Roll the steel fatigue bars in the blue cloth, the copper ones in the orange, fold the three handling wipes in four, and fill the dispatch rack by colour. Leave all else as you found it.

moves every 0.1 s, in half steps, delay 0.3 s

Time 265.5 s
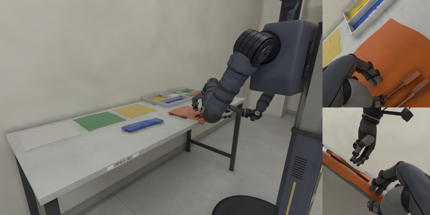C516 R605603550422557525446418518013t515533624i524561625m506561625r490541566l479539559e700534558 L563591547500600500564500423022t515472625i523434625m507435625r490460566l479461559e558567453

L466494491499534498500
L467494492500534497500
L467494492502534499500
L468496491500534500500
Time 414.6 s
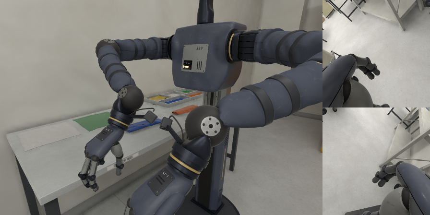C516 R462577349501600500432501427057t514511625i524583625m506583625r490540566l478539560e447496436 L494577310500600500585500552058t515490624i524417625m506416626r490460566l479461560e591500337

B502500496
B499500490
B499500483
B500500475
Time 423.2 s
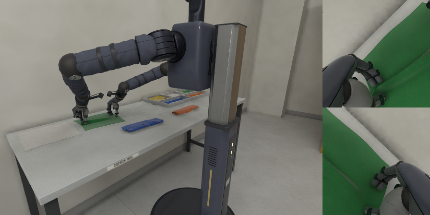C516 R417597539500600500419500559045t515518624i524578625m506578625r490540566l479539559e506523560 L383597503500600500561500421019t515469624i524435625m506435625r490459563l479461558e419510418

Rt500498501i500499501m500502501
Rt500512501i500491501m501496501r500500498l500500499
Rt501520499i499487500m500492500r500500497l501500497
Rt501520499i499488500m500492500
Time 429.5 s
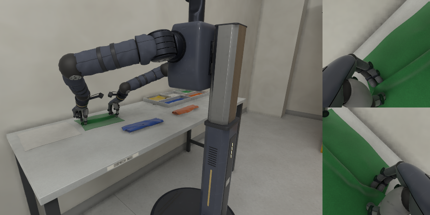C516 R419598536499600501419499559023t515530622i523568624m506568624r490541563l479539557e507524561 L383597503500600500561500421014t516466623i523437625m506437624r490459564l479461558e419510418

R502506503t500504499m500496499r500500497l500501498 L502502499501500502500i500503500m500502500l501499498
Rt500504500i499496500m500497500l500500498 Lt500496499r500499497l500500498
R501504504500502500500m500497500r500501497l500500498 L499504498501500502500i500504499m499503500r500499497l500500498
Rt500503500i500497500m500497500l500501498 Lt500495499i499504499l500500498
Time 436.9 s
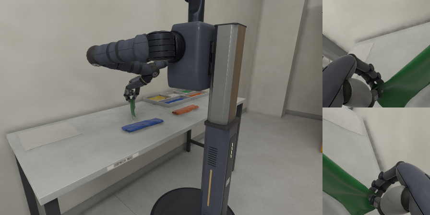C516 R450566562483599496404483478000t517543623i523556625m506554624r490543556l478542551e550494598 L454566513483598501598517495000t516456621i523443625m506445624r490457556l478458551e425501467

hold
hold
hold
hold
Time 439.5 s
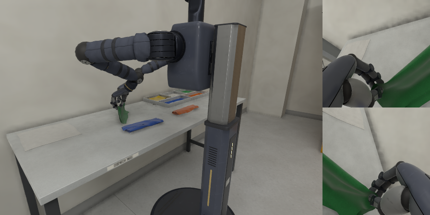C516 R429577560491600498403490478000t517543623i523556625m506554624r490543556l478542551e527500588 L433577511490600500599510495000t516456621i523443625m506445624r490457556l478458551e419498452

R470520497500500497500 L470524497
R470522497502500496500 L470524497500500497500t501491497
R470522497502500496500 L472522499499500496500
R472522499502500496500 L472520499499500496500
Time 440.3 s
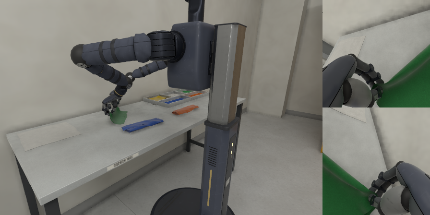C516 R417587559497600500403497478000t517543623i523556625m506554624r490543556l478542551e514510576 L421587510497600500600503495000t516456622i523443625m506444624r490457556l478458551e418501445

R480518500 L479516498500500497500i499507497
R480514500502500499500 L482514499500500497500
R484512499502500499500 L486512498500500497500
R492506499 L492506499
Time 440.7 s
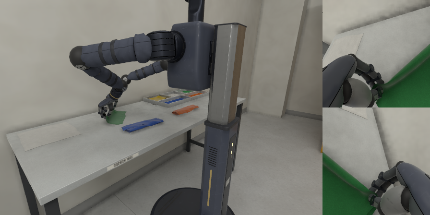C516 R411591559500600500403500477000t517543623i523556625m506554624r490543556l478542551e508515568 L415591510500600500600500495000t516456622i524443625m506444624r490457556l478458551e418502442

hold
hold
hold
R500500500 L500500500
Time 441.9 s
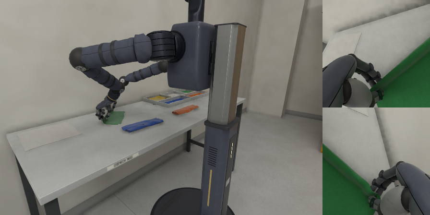C516 R409594558501600501403501477013t516535623i524563625m506562625r490540561l479540554e505518563 L413594509501600500600499495013t515465623i523437625m506437625r490459560l478460554e418504441

R502490503 L503486498
R501484502 L502480499
R503480500498500501500 L503478500500500503500e498486501
R503480500 L503482500e498486501
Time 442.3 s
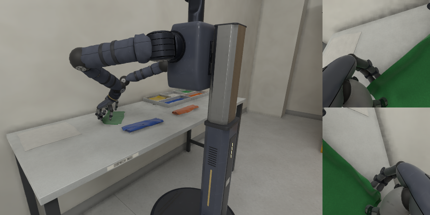C516 R410593559501600501403501477034t515522624i524572626m506571625r490540566l479539559e506517565 L414593509501600500600498494034t515478624i523428625m506429625r490460565l479461559e418504441

R504480502500502503500 L502488499t500499500e500490503
R505482504 L505494496501500504500
R508484501498502501500 L510498493500502507500
R513486500497506500500 L516502491502504509500
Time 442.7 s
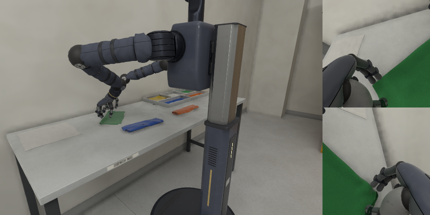C516 R410590559501600500403501477034t515522624i524571626m507571625r490540566l479539559e508514567 L414589509500600500600500495035t515478624i523428625m506429625r490460566l479461559e417501441

R518486501497508500500 L520502490500504510500
R521486502496508498500 L522502489500504513500
R523488501496508498500 L523502488501504514500
R523488501497510500500 L522504486502504513500
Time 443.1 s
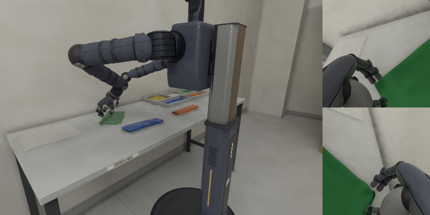C516 R412586559500600500402500480034t515522624i524571626m507571625r490540566l479539559e510511572 L416588508496600500600504493034t515477624i523428625m506429625r490460566l479461559e417501441

R523490498497510500500e515474521 L522504486502504513500
R519490499496508498500e511474514 L522502489501504512500
R516492501496506498500e508484511 L517500493502504509500
L509502496
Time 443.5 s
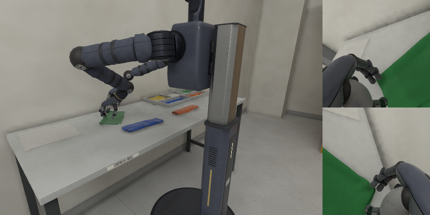C516 R417583559500600497401500487034t515522624i524571626m507571625r490540566l479539559e514507577 L420589505486599501598514490034t515477624i523428625m506429625r490460566l479461559e418503442

hold
R500500497500500500500 L500500500
hold
hold
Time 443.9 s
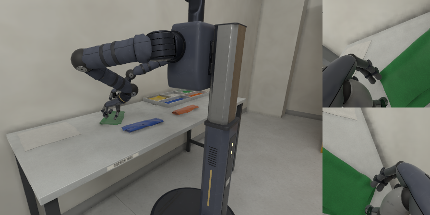C516 R420582559501600495400500491034t515522624i524571626m507571625r490540566l479539559e516503580 L423589504479598503597521488034t515477624i523428625m506429625r490460566l479461559e418505443

L504506499
L507514500
L510520500e505508516
L510520500e505508516
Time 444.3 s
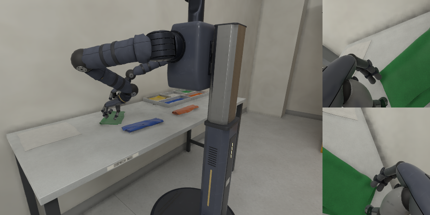C516 R420582559501600495400500491034t515522624i524571626m507571625r490540566l479539559e516503580 L423589504480598503597521488034t515477624i523428625m506429625r490460566l479461559e418505444

L508516501e504512509
L507516500498500501500
L504512499
L502510499e501516492
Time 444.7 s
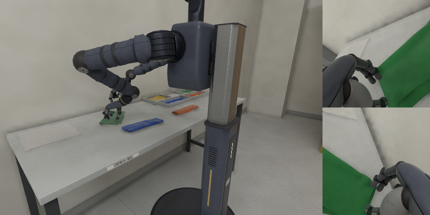C516 R420582559501600495400500491034t515522624i524571626m507571625r490540566l479539559e516503580 L425593504480598503597521488034t515477624i523428625m506429625r490460566l479461559e419507446

L499506498e502520486
L499506498e502518486
L500504500
hold
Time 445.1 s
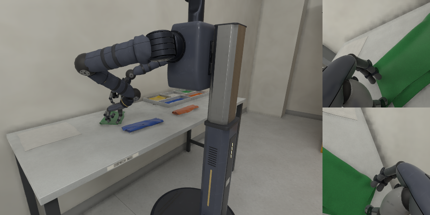C516 R420582559501600495400500491034t515522624i524571626m507571625r490540566l479539559e516503580 L426595504479598502597521488034t515477624i523428625m506429625r490460566l479461559e420510446

L500504500
Lt500501501
Lt500502501
hold
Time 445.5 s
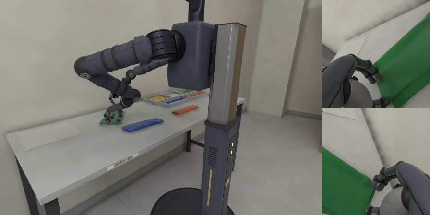C516 R420582559501600495400500491034t515522624i524571626m507571625r490540566l479539559e516503580 L426596503479598502597521488033t515477624i523428625m506429625r490460566l479461559e420512445

hold
L503504500
L507504502t501503500
L508504504
L510504503t501504501
L511504504t501504501
L511504504
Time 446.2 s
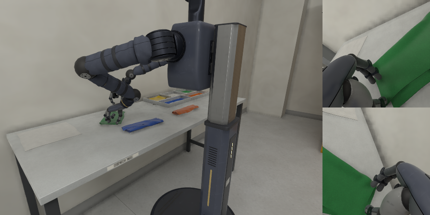C516 R420582559501600495400500491034t515522624i524571626m507571625r490540566l479539559e516503580 L427596504479598502597521488032t514476624i523428625m506429625r490460566l479461559e420513445

L511504504t501505501
L511504504
L511504504t501505501
L510506503t501505501
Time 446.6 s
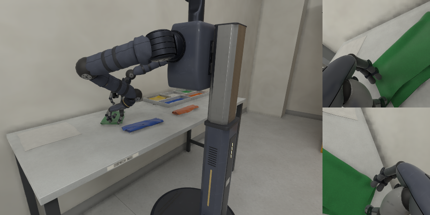C516 R420582559501600495400500491034t515522624i524571626m507571625r490540566l479539559e516503580 L428596505479598502597521488033t515476624i523428625m506429625r490460566l479461559e421513446

hold
hold
Lt501506500
hold
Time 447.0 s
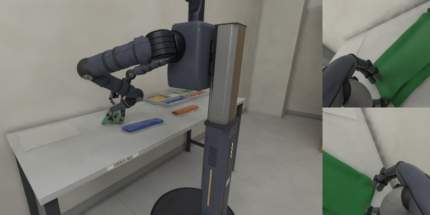C516 R420582559501600495400500491034t515522624i524571626m507571625r490540566l479539559e516503580 L430596506479598502597521488033t515477624i523428625m506429625r490460566l479461559e421514448

R501500502t500496500i500504500m500504500 L502504499t502511500i500496500m500496500
R506500501498504501500t500488500i500512500m500512500 L500494500502502499500t502520500i500488500m500488500
R510498500497508500500 L499482498502504496500t501521500
R516498501494510499500 L498472497502506496500t500517499
R517498500496510501500 L496468498502506496500t499500500e489470481
R516498498496510501500 L496472498504508495500t499493500e489470478
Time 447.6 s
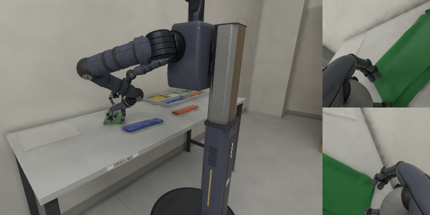C516 R421582559500600494400500493048t515515624i524579626m507579625r490540566l479539559e516503580 L430595506480598503597520487053t516490624i523421625m506421625r490460566l479461559e421514447

R515500497494512499500 L494476499502508493500t499491500
R514502492494514499500 L491482502502510493500
R513500488496516501500 L486486505502514493500
R513500488496518501500 L480488510504518492500
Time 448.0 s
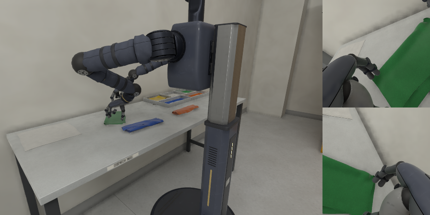C516 R424581559500600491400500501058t515510624i524583626m507583625r490540566l479539559e519501582 L430589505484599506597517482062t515494624i523417625m506417625r490460566l479461559e419508443

R515500487496518501500 L476488515506522491500
R515502484496520501500e509502506 L470490520504526489500
R515502484494522502500 L467492522504528489500
R515502484493522500500 L463492525504528489500e496470468
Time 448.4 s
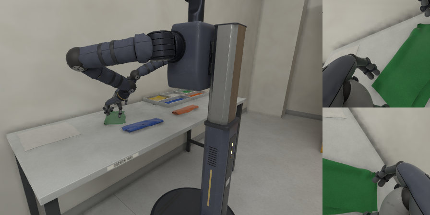C516 R427582556498599487401500514058t515510624i524583626m507583625r490540566l479539559e521500584 L426586507491599510595512471059t515490624i523417625m506417625r490460566l479461559e417504436

R515502484493524500500 L462492526504530489500e499474478
R515500484496524501500 L462492526504532489500e499474478
R514502482496524501500 L463492525506532488500e500478483
R511502484495524504500 L467494522506532491500e500486490
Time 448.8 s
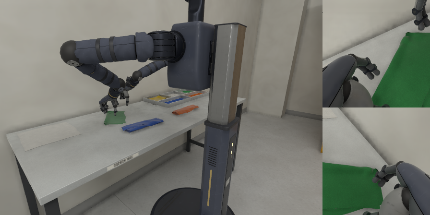C516 R430582553495598483405500530058t515510624i524583626m507583625r490540566l479539559e523502585 L419584512501599513588505452059t515490624i523417625m506417625r490460566l479461559e416498429

R509502486495524504500 L470496520506530491500e500492493
R509504486496524501500 L476498518504528492500e500496500
R508504487496522501500 L480496517504528492500e499492508
R505504486497522502500e499508496 L488500514502528493500e499486516
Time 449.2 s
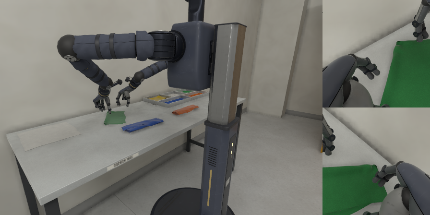C516 R433582549489598481412499547058t515510624i524583626m507583625r490540566l479539559e525506586 L412583518512598515574501432059t515490624i523417625m506417625r490460566l479461559e416493426

R503506488498522504500e494518492 L491502512504526495500e497482522
R500506490498520504500 L496502511504520495500e500478527
R501506492497516502500 L498504507502516496500e501476529
R500502493500512503500 L499504506502514499500
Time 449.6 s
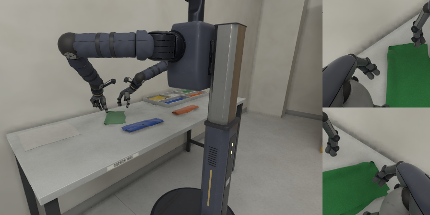C516 R434583546484597480421500562058t515510624i524583626m507583625r490540566l479539559e524510585 L409583521521597514558499419059t515490624i523417625m506417625r490460566l479461559e416491428

R500506490500514503500 L499506508502514499500
R496506488498520504500 L499506516503518498500
R497512485498524504500 L500512513502524496500
R494514482498524504500 L500514513502526496500
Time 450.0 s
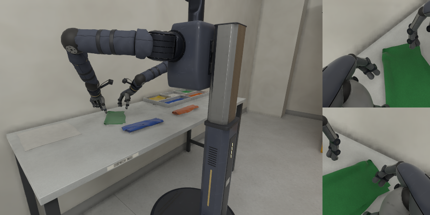C516 R434584545480596481429499570058t515510624i524583626m507583625r490540566l479539559e523513583 L408584523525596513548499412059t515490624i523417625m506417625r490460566l479461559e416487434

R494512482498524504500 L502512516504526495500
R497514485498526504500 L506514518504526495500
R495514484499526506500 L507514517502526496500
R493514483499524506500e479520471 L506514515503524498500
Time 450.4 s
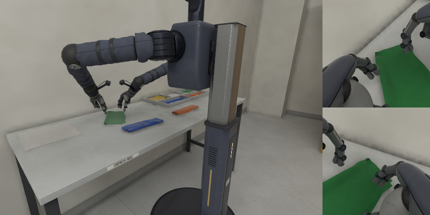C516 R432586541474595484442498582058t515510624i524583626m507583625r490540566l479539559e520518579 L408586526530595510532500405059t515490624i523417625m506417625r490460566l479461559e417501430

R493512483499522506500e480516473 L505514514503522498500
R494512485498520504500e483516473 L505514514502520496500
R495510486500518503500 L506510515502518496500
R497510490500516503500 L504510512502516499500
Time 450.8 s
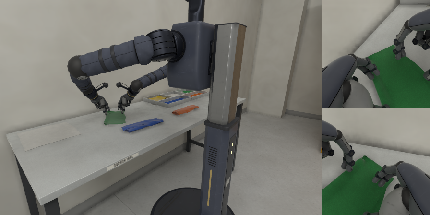C516 R431589538467594488459497591058t515510624i524583626m507583625r490540566l479539559e516523573 L410589529534594506514501401059t515490624i523417625m506417625r490460566l479461559e419512434

R498506491500514503500 L502508509502512499500
R498504494 L502504506502506499500
L501500502500502500500
hold
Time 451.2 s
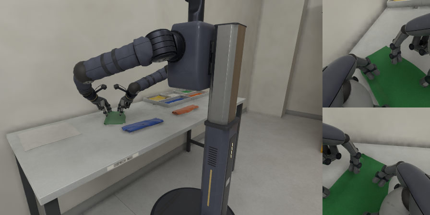C516 R430591535464593492471497596058t515510624i524583626m507583625r490540566l479539559e513527567 L410591532537593502501502400059t515490624i523417625m506417625r490460566l479461559e421517440

hold
R503506500500496500500 L503508498500496500500
R502514503500492500500 L505514496500492500500
R502516503500492500500 L505516494500492500500
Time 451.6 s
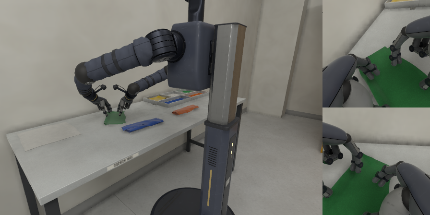C516 R429592535463593493473497596058t515510624i524583626m507583625r490540566l479539559e512528565 L411592532537593502499502400059t515490624i523417625m506417625r490460566l479461559e421518442

R501514502500494500500 L505514496500494500500
R502512499 L503512498500496500500
R500510500 L500510500
R500508500 L500508500
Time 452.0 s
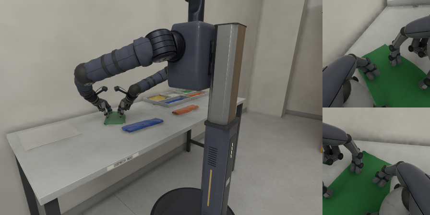C516 R430595535464593491469497595058t515510624i524583626m507583625r490540566l479539559e514528566 L412594532537593504504502400059t515490624i523417625m506417625r490460566l479461559e421519440

R502506499 L500506500
R502506499 L500506500
R502506499 L500504500
R502508499 L500506500
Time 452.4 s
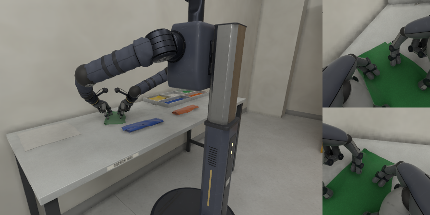C516 R430597535464593491468497595058t515510624i524583626m507583625r490540566l479539559e514530566 L412596532537593504505502400059t515490624i523417625m506417625r490460566l479461559e422520440

R500508500m499500501 Lm500500501
R500508500 L500506500
hold
Rm499499501
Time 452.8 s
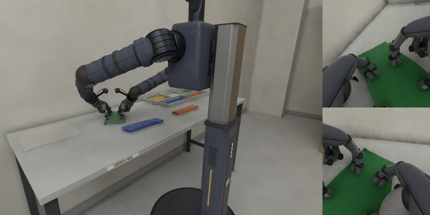C516 R430597535463593491468497595058t515510624i524583626m507584625r490540566l479539559e514530566 L412597532537593505505503400059t515490624i523417625m506417625r490460566l479461559e422521440

hold
hold
Lm499499501
L500506497
R500510500500500500500m498499501 L500506497500500500500m499498501
Le498498501
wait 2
Rt500505500i500496500m500495500 L500508500499500498500t500495500i500504500m500504500
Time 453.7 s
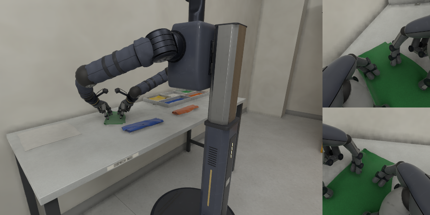C516 R430597535463592492468496595058t515510624i524583626m506583625r490540566l479539559e514530566 L412597532536593505505504400058t515490624i523417625m506417625r490460566l479461559e422521440

Rt500512500i500488500m500488500 Lt500488500i500512500m500512500
R500510500499500498500t500504500i500496500m500495500 Lt500493500i500503500m500503500
Rt500507499i500498499m500496499r500500499 Lt500487499i500505500m500506499r500500497l500499498
Rt500514498i499495499m500494499r500500497l500500498 L499508498t501483497i499507499m499508498l501500497
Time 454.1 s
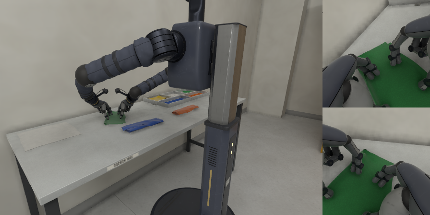C516 R430597535463592492468495595057t515511624i524583626m506583625r490540566l479539559e514530565 L412597532537593506505504400057t515489624i523417625m506417625r490460566l479461559e422521440

Rt500518497i499491499m500491499l501500497 Lr500500497l501499497
Rm499492499r500500497 Lt501488498i500508499m499508499r500500497l501499498
Rt500510498i500493499m499492499r500500497l501501497 Lt500493499i500506499m499507500r500500497l501500498
Rt500504499r500500497 Lt500497500r500500497l500500498
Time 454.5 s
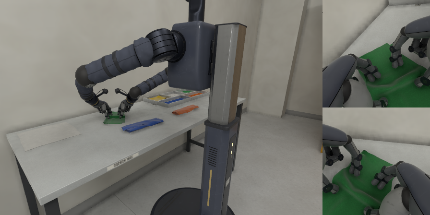C516 R430597535463592492468495595040t516521624i524576625m507576624r490540565l479539559e514530565 L412597532537593506505504400035t516475623i523426625m507425624r490460564l479461558e422521440

Rt500499501i500498500m499496500r500500497l500500498 Lt499501501i500502500r500500497l500500498
Rt500496502m499498501r500500497l500500498 Lt499504502m500502501l500500498
Rt500494502i500501501m500499501 Lt499505502i501499501m500501501r500499498l500499498
Rr500501499l500501499 L498506497t499504501r499498500l500499499
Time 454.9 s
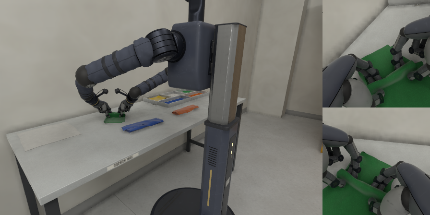C516 R429597535463592492468496595015t516537621i523566624m507567623r490540561l479540555e514530565 L412597532537593506505504400014t516463621i523435624m506433623r490460560l479460555e422521440

R503508500t499497501m500499501l500501501 Lt500503501l500500501
Rt499497501m499500501r500501502 Lm500500501r500499502l500501502
Rr500500503l500500502 Lt500502500r500500503l500501503
Rl500499502 Lt500502500r500501503
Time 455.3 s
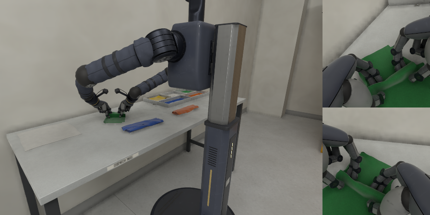C516 R430597535463592492468495595020t516531623i523566625m507566624r490540559l479540553e514530565 L412597532537593506505504400019t515468623i524434625m507434624r490459558l479459552e422521440

Rr500500503l500499503 Lr500501503l501500503
R503508500502500499500t500504499i500498499m500498500 L499506498500500500500t500496499i500502499m499502500
Rt501510497i500495499m500495499r499500499l501500500 L498506497503500500500t501490498i499505499m499505499r500500499l501500500
R502508499503500500500t501515496i500493499m499493499r499500497l501501498 L498506497503500500500t501485496i499507498m499507498r500500497l500500498
R502506499506500501500 L498504497504500499500
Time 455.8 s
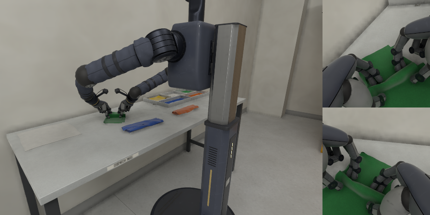C516 R430597535463592492468495595022t515529624i523566625m507566624r490541562l478540556e514530565 L412597532537593506505504400021t515470624i524434625m507434624r490459562l478460556e422521440

R503504500506500501500i500496499m499494499r500501497l500501498 L498504497506500501500i500504499m499505499r500500497l500500498
R503504500506502501500t500505499i499496499m500495499r500501497l500500498e495496496 L498502497506500501500t500496499m500504500r500499497l501499498
R504504499506502501500m500495499l500500498 L498502497506500501500t500496499i500503500l501499498
Rt500505498i499496499m500495499r500501497l500501498 Lt500495498m500504499r500499498l500499498
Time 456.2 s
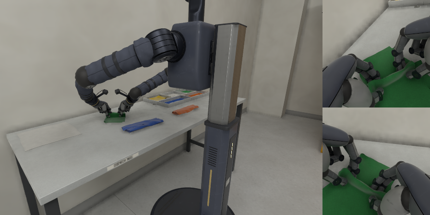C516 R430597535462592494467492594004t516542621i523560624m506561623r490541560l479540555e514531565 L412597532537592509505507400003t516458621i523440623m506439623r490459560l479460555e422522439

R502504499503500500500t500506498i500495499m499495499l500501498 L499502498503498500500t500494498i499505499m499505499r500499498l500499498
hold
Ri500495499m499495499r500501499 L497502500r499499499l500499499
Rt500507497i499494498m500494498 Lt500493498i499505499m500505498
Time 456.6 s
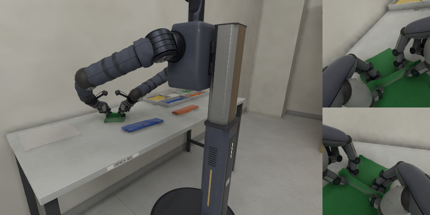C516 R430597535461592498468488594002t516543621i523559624m507559623r490542558l478541553e513530564 L412597532537592512504511401002t517458621i523441624m506440623r490459558l479459553e423523437

R501504502
R501500502 L497498500t500492498
R501494502 L499492498i500505498m500505498
R501486502 L499484498t500491497i500506498
R501480502t500508498 L497480500m500506498
